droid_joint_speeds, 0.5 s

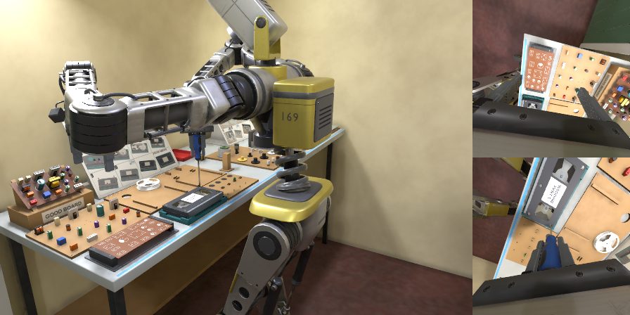R joints 111 16 -114 118 -79 65 -36, 318 -23 965, 0 1 -100, 76 65 0, 25. L joints 55 87 -41 122 96 -102 -55, 324 375 1042, 0 0 -100, 100 0 0, 110. Torso joints 437. Base. Camera -421 881 1304, 52 -80 -30, -84 -54 -2

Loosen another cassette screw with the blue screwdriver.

[-0.09, 0.01, 0.10, -0.02, -0.05, 0.11, -2.23, 1.00, 0.00, 0.00, 0.00, 0.00, 0.00, -0.01, 0.00, 0.00, -0.002, 0.000, 0.000, 0.000]
